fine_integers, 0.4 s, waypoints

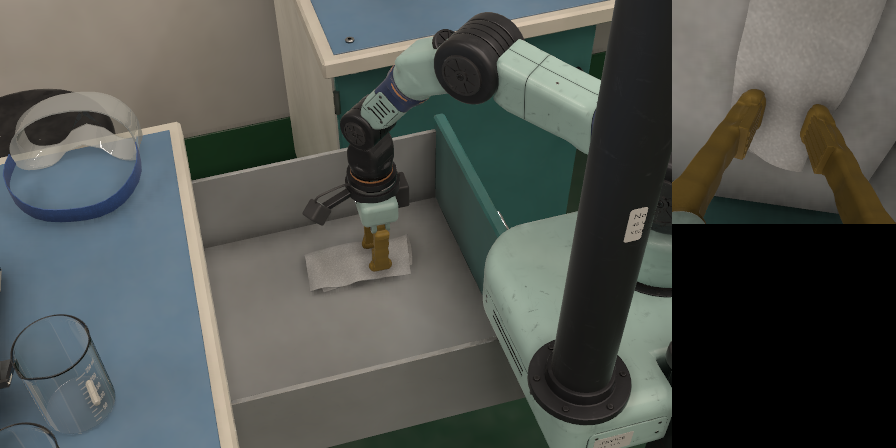R 340 226 23, 0 0 -100, 100 -3 0, 28. Camera -449 408 889, 70 -11 -71, -23 -97 -7
33957,22614,2287,22535,21879,-23,2809

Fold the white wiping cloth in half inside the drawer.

34036,22662,1992,22534,21878,-18,2809
